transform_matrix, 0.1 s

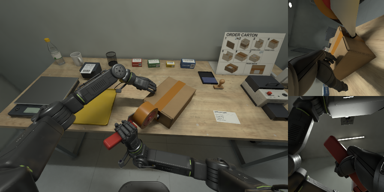R 323 110 1081, 60 68 42, -29 -30 91, 0, tips 9 45 90, 20 29 69, 3 27 68, -6 20 66, -17 33 84. L 577 -17 990, 39 -35 -85, 42 89 -17, 72, tips 13 3 104, 18 -82 105, 3 -81 105, -11 -82 103, -23 -83 89. Base. Head 0 49. Camera 128 2 1453, 66 0 -75, 0 -100 0
right matrix: -0.742 -0.293 0.603 0.323 0.670 -0.296 0.681 0.110 -0.021 0.909 0.416 1.081; gripper: 0.000; thumb: 0.009 0.045 0.090; index: 0.020 0.029 0.069; middle: 0.003 0.027 0.068; ring: -0.006 0.020 0.066; little: -0.017 0.033 0.084
left matrix: -0.815 0.424 0.394 0.577 0.296 0.891 -0.346 -0.017 -0.498 -0.165 -0.851 0.990; gripper: 0.072; thumb: 0.013 0.003 0.104; index: 0.018 -0.082 0.105; middle: 0.003 -0.081 0.105; ring: -0.011 -0.082 0.103; little: -0.023 -0.083 0.089
base: 0.000 0.000 0.000
head: 0.000 0.849

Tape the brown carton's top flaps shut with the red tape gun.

right matrix: -0.745 -0.304 0.594 0.325 0.666 -0.282 0.691 0.109 -0.043 0.910 0.412 1.080; thumb: 0.007 0.067 0.070; index: 0.020 0.026 0.063; middle: 0.005 0.023 0.067; ring: -0.006 0.019 0.063
left matrix: -0.813 0.424 0.399 0.579 0.308 0.895 -0.324 -0.017 -0.494 -0.140 -0.858 0.982; gripper: 0.057; index: 0.022 -0.073 0.106; ring: -0.011 -0.081 0.102
head: -0.002 0.849
